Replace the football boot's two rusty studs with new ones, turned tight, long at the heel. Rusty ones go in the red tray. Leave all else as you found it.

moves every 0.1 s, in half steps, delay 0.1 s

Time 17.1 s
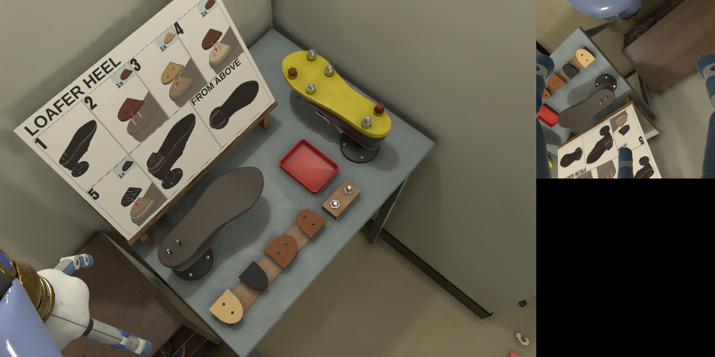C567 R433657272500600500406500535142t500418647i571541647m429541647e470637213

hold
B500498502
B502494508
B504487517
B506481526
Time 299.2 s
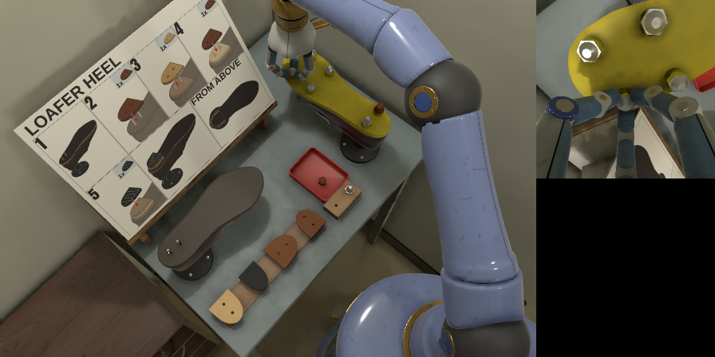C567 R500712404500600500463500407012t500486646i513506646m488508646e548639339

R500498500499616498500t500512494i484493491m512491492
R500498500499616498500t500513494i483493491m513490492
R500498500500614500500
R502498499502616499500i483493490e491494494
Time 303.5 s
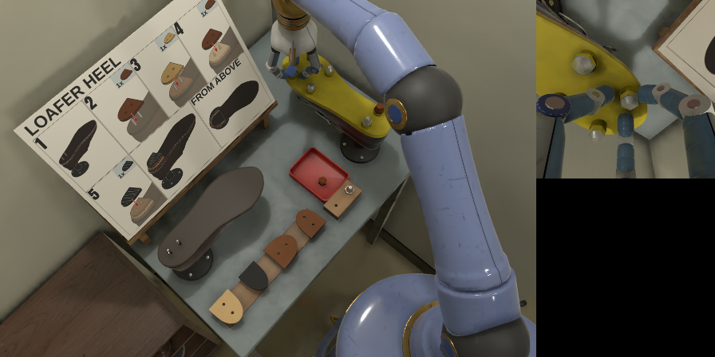C567 R502712406500600500412500547027t500479646i519511646m482511647e542637336

R500500500501408502500
R500500500500430500500
R500500500500462500500
hold
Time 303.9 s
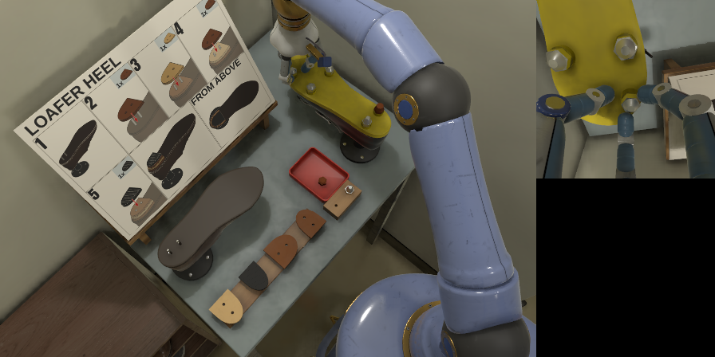C567 R502712406500600500402500479027t500479646i519511646m482511647e545638337

hold
hold
R497498495
R496496493
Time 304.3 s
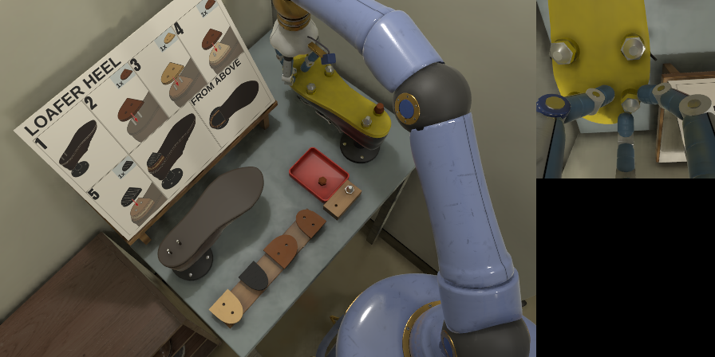C567 R502712406500600500403500477027t500479646i519511646m482511647e545637337

R496496493
hold
hold
hold
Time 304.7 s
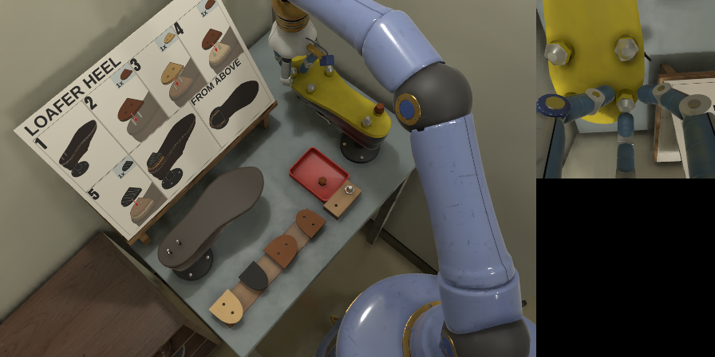C567 R501712405500600500403500477027t500479646i519511646m482511647e545637336

Rt500505500i496498500m504497500
hold
Rm505497500
Rt500505500i496498500m505497500
Rt500505500i496498500m501500499
